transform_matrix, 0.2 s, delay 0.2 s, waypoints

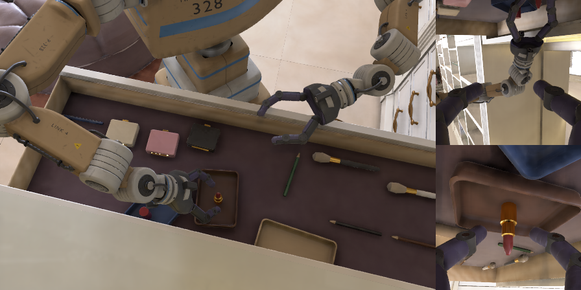R 449 -263 53, 21 57 -79, -94 35 1, 46, tips 0 -32 146, 0 31 147. L 414 -94 189, -17 -97 -17, 99 -17 0, 54, tips 0 36 146, 0 -35 146. Camera 660 -374 906, -34 20 -92, 52 85 0
right matrix: -0.276 -0.938 0.207 0.449 -0.742 0.345 0.575 -0.263 -0.611 0.005 -0.792 0.053; gripper: 0.046; thumb: 0.000 -0.032 0.146; index: 0.000 0.031 0.147
left matrix: 0.031 0.985 -0.168 0.414 0.166 -0.171 -0.971 -0.094 -0.986 0.002 -0.169 0.189; gripper: 0.054; thumb: 0.000 0.036 0.146; index: 0.000 -0.035 0.146

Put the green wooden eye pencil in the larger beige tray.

right matrix: -0.269 -0.941 0.204 0.437 -0.744 0.338 0.576 -0.298 -0.611 0.003 -0.792 0.111; gripper: 0.053; thumb: 0.000 -0.035 0.146; index: 0.000 0.035 0.147
left matrix: 0.032 0.985 -0.168 0.416 0.178 -0.171 -0.969 -0.031 -0.984 0.001 -0.181 0.209
